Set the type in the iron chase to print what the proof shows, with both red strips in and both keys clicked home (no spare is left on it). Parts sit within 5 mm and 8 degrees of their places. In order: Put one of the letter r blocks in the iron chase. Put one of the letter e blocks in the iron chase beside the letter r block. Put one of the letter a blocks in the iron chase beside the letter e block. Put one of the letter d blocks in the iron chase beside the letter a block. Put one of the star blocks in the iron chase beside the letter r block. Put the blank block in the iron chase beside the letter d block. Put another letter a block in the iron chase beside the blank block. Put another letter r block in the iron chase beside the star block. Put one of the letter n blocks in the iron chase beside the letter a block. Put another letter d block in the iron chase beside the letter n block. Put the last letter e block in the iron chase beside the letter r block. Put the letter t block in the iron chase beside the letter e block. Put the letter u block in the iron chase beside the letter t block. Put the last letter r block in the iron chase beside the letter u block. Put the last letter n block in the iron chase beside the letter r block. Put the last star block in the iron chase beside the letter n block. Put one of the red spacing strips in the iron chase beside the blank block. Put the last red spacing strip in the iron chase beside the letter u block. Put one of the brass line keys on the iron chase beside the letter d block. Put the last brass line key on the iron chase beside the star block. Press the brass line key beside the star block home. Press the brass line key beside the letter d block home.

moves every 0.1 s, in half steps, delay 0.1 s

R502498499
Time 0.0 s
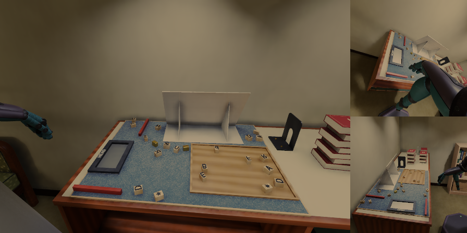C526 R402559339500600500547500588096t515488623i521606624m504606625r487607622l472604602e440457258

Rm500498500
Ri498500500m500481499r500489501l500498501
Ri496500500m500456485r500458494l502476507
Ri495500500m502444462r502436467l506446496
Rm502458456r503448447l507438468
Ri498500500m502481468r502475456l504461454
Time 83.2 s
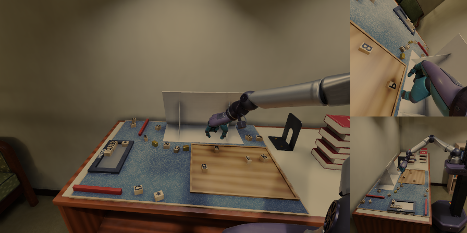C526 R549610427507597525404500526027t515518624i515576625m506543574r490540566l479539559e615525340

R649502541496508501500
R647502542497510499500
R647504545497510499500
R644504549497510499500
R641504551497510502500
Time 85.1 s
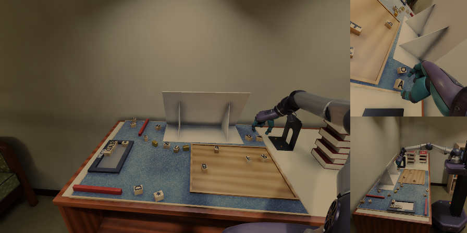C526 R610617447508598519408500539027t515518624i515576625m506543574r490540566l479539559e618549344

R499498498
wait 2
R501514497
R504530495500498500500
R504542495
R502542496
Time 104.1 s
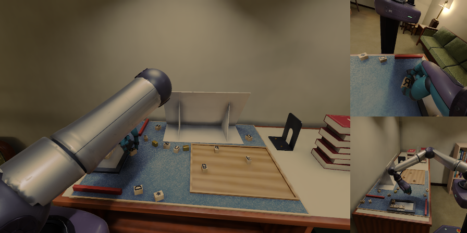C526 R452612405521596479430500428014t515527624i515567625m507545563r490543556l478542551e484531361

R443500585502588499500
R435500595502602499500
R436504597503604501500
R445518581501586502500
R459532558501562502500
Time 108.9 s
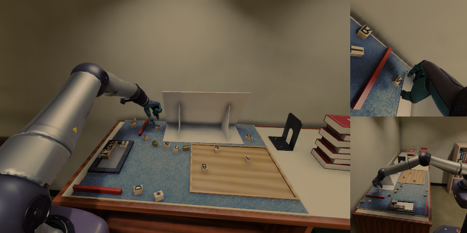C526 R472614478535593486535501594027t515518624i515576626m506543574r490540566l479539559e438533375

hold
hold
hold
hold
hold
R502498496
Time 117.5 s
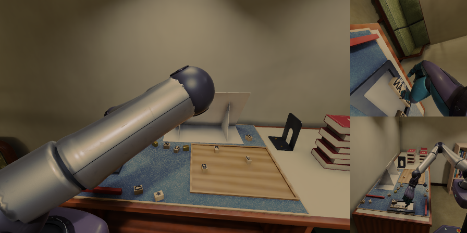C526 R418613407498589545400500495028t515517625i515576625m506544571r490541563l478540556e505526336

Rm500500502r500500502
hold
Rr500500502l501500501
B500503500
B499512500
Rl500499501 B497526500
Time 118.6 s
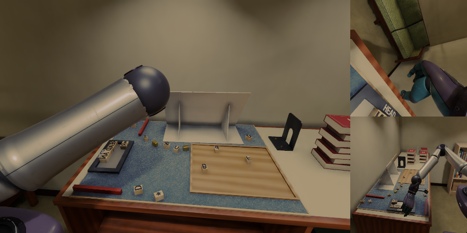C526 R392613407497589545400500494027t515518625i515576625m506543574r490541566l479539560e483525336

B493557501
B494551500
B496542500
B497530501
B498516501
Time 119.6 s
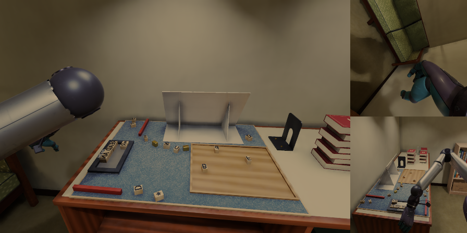C526 R363613407498589545400500497027t515518625i515576625m506543574r490541566l479539560e449525335

B501520467
B501523461
B501527456
B501530450
B501533445
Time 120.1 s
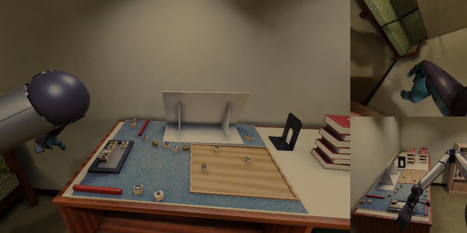C526 R370613411505589545401500511027t515518625i515576625m506543574r490541566l479539560e445525327

B502536440
B503539435
B503541430
B503543427
B503545424
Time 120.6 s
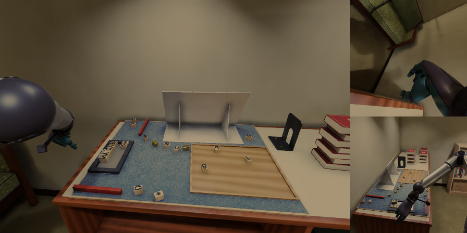C526 R382613413516589542406500535027t515518625i515576625m506543574r490541566l479539560e435526315

B503547421
B503548419
B504549418
B504549417
B504549416
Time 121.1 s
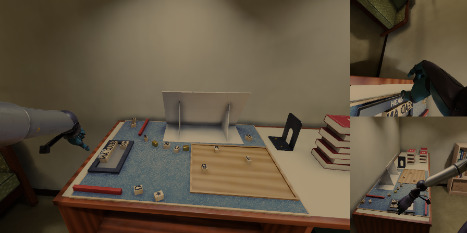C526 R399613412528589536421500561027t515518625i515576625m506543574r490541566l479539560e420526302

B504550416
B504550416
B504549417
B504547420
B503546422
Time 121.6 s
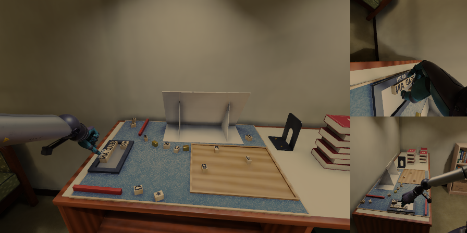C526 R415613406538589525444500583027t515518625i515576625m506543574r490541566l479539560e400526295

B503545425
B503543428
B503540432
B502538436
B502535440
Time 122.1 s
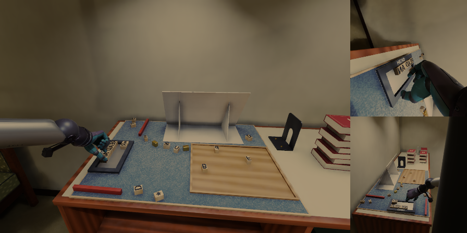C526 R426613397543589514469500595027t515518625i515576625m506543574r490541566l479539560e381526294

B502532445
B501529451
B501526457
B501522463
B500518469
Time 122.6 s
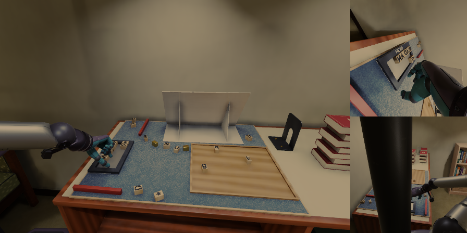C526 R433613389545589506488500599027t515518625i515576625m506543574r490541566l479539560e368526297

B500514476
B500511482
B500507489
hold
B500506500
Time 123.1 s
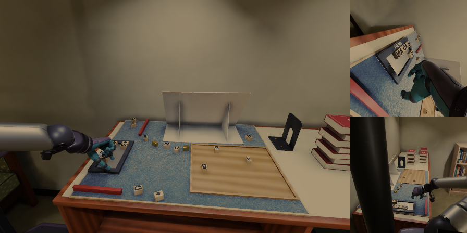C526 R435613386545589502495500600027t515518625i515576625m506543574r490541566l479539560e363526299

B500516500
B500529500
B500541500
B500550500
B500557500
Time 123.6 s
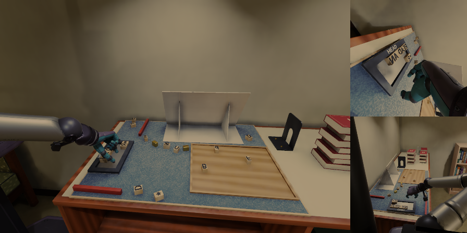C526 R436613400545589503495500600027t515518625i515576625m506543574r490541566l479539560e364525310

B500561500
B500564500
B500564500
B500562500
B500558500
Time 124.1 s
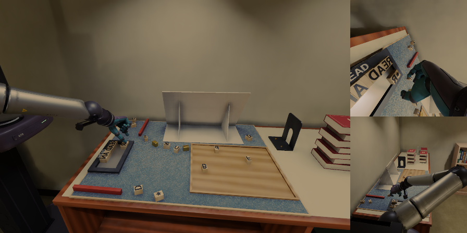C526 R440613434545589502495500600027t515518625i515576625m506543574r490541566l479539560e368526343

B500552500
B500543500
B500533500
B500522500
B500510500
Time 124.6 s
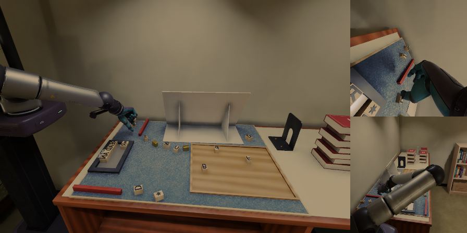C526 R442613458545589502495500600027t515518625i515576625m506543574r490541566l479539560e370525369

hold
hold
R506498472501512504500 B500500500
R514498445500524507500
R524498405500540514500
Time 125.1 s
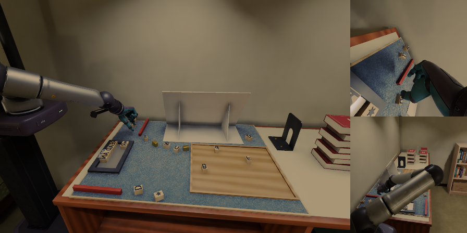C526 R443613456544590501499500600027t515518625i515576625m506543574r490541566l479539560e370525372

R530498378502552518500
R536498357504562521500
R538496346506566520500
R539496343509566521500
R540496342510566520500
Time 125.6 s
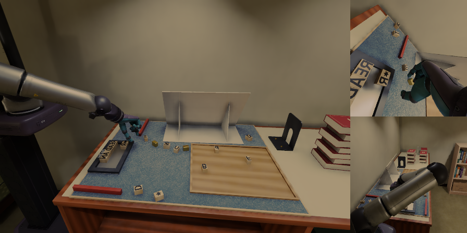C526 R450613428528595488539500592027t515518625i515576625m506543574r490541566l479539560e362519370

R539498341512566518500
R539498341514566517500
R538498339515568516500e493508493
R537498342517568515500e500514493
R536498343518566512500
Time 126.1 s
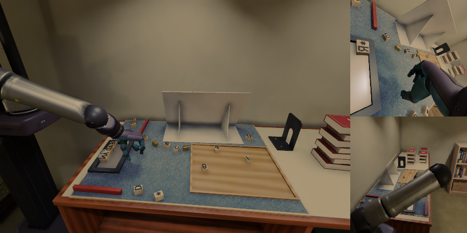C526 R458613393509599490579499562027t515518625i515576625m506543574r490541566l479539560e357518368

R533502349517562511500
R528516379513550506500
R520530413509536503500
R511526455506520501500
R504514481
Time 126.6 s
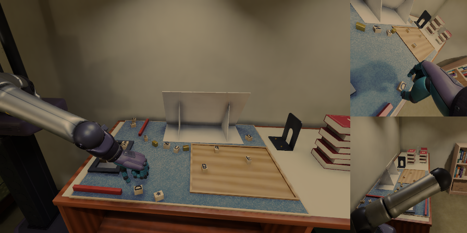C526 R464616367500600500596500527027t515518625i515576625m506543574r490541566l479539560e360524366

hold
R498500501
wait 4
R498498504
hold
hold
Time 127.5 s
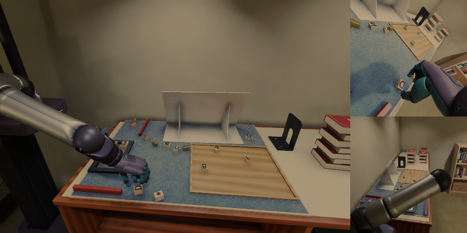C526 R465617365500600500597500525027t515518625i515576625m506543574r490541566l479539560e360526366

hold
R498514504500502500500
R498530504
R499542506500504500500
R499538506
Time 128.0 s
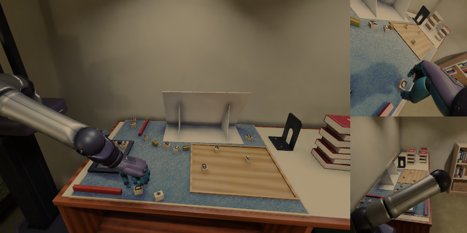C526 R464620366500600501597500524027t515518625i515576625m506543574r490541566l479539560e361527366

R498526504
hold
hold
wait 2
Rt500506500i500495500
hold
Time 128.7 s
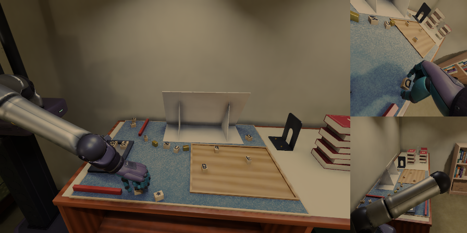C526 R464625366500600501597500523027t515518625i515576625m506543574r490541566l479539560e362529365

R498500501i500495500
Rt500505500i500495500
Rt500505500i500495500
Rt500505500i500495500
Rt500501500i500499500
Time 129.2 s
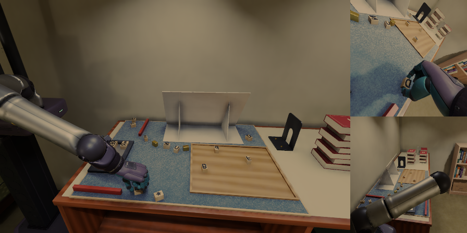C526 R464625366500600501597500523016t515525625i515569626m506543574r490541566l479539560e362530365

R499492503t500505499i500495499r500500499
R499468503t501510497i502490497m500500497r500500497l501501498
R498442504t501514496i502487496
R492430505499490498500m500500497r500500497l501500497
R483434511500474500500i501487497m500500497r500500497l500500497
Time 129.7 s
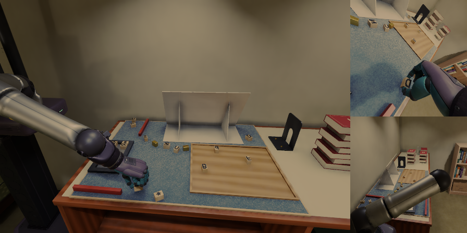C526 R464619366500600500597500524013t515527624i516567625m507544571r490541564l479539558e361527366

R469454522500448500500m500500497
R455470534500422500500m500500497r500500497l500500498
R444486542500404500500m500500497r500500497l501501498e481564472
R439494545500394500500e497564481
R437498546501390502500m500500497r500501497l500501498e516556492
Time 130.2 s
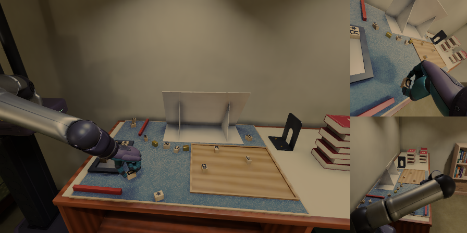C526 R456612372500600499575500566013t515527624i515567625m507544567r490541560l479540554e355530362

R436500549501388502500
R437500550501388502500
R436500549501388502500m500501498r499501498l500501498
R436498549501388502500
R436498549501390502500e544508519
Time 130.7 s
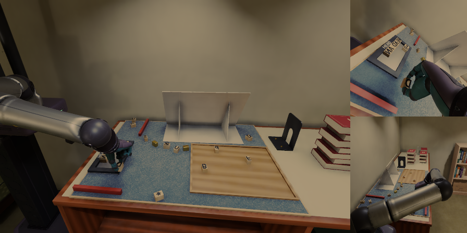C526 R443612382501600499502501600013t515527624i515567625m507544564r490542557l479541552e360538362

R436498549501390502500
R436500549499388503500
R436500549499388503500
R438500548499388503500e528482520
R438500548499392503500e521482517
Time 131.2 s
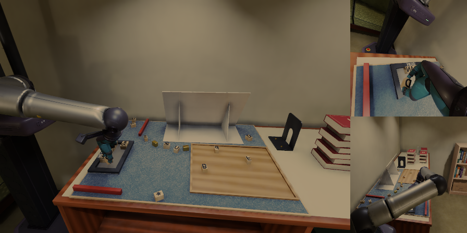C526 R430612392501600500428501569013t515527624i515567625m507545563r490542556l478541551e368537366

R441506546498396501500e517482515
R452520536498416501500
R465532527500440500500
R481530515501466502500
R490516507
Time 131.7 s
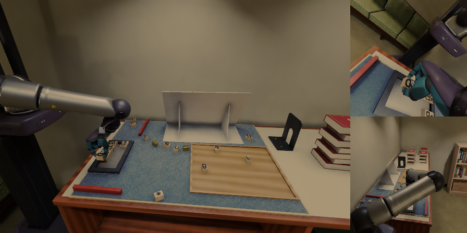C526 R420615400501600500401501512013t515527624i515567625m507545563r490542556l478541551e371534369

hold
hold
hold
R499510498497502499500
R498520497
R498528497
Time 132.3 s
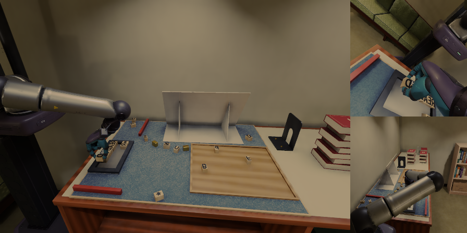C526 R419617400500600500400500508013t515527624i515567625m507545563r490542556l478541551e372535369

R497528499
R498520504
R495512508
R495504510
R494502509
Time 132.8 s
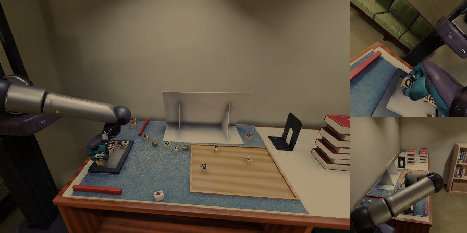C526 R419622400500600499400500509013t515527624i515567625m507545563r490542556l478541551e373537369

hold
hold
hold
R498498501t500509498i502490498r500501500
R498496501t500503499i501497499
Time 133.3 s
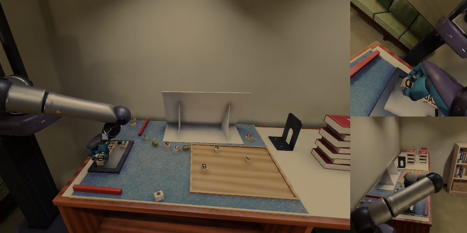C526 R418623401500600499400500509014t515527624i515567625m507545563r490542556l478541551e373537370

Rt500499500i500501500r500499500
R498494501t500497500i499503500r500499500
R498482501t500495500i499505500e496498498
R497464502500502500500t500491500i500508500m500499505r500500503l500500503
R497448507500514500500t500494500i500506500m500498507r500499504l500499503
